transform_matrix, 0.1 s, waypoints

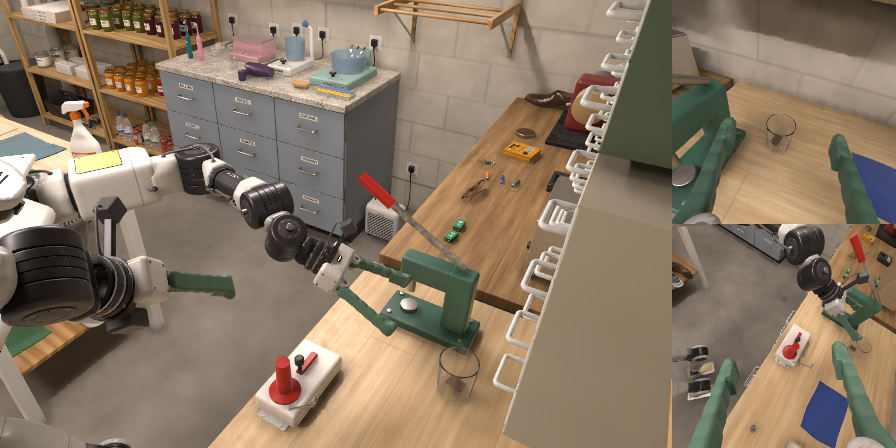R 453 -189 397, 35 58 -74, 93 -13 34, 124. L 824 -74 208, 78 -48 -41, -53 -85 0, 124. Camera 544 -725 873, 19 80 -57, 97 -23 0
right matrix: -0.103 0.933 0.346 0.453 0.805 -0.126 0.580 -0.189 0.585 0.338 -0.737 0.397; gripper: 0.124
left matrix: 0.347 -0.526 0.776 0.824 -0.217 -0.850 -0.479 -0.074 0.912 -0.003 -0.409 0.208; gripper: 0.124

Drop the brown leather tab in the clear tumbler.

done
